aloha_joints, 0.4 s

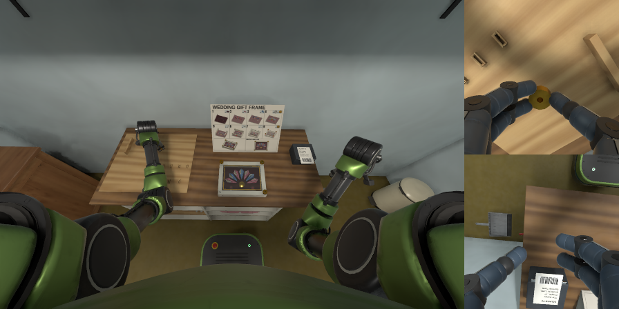R joints 32 6 130 -29 -105 -148, 391 -473 1030, -1 0 -100, -18 98 0, 31, tips 0 -25 145, 12 24 147, -12 24 146. L joints 18 24 80 -17 -67 -152, 646 433 895, 1 0 -100, 72 70 1, 15, tips 0 17 145, 12 -14 146, -12 -16 146. Torso joints 662. Base. Head 0 57. Camera 116 -3 1654, 53 0 -85, 0 -100 0
[0.318, 0.419, 1.394, -0.302, -1.165, -2.657, 0.12, 0.000, 0.017, 0.145, 0.012, -0.014, 0.146, -0.012, -0.016, 0.146, 0.562, 0.104, 2.277, -0.509, -1.828, -2.589, 0.25, 0.000, -0.025, 0.145, 0.012, 0.024, 0.147, -0.012, 0.024, 0.146, 0.662, 0.000, 0.000, 0.000, -0.002, 1.001]

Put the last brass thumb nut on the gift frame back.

[0.165, 0.209, 1.786, -0.374, -1.389, -2.579, 0.00, 0.000, 0.003, 0.139, 0.012, -0.004, 0.142, -0.012, -0.004, 0.142, 0.562, 0.104, 2.277, -0.509, -1.828, -2.589, 0.25, 0.000, -0.026, 0.145, 0.012, 0.023, 0.147, -0.012, 0.024, 0.146, 0.662, 0.000, 0.000, 0.000, -0.001, 1.001]
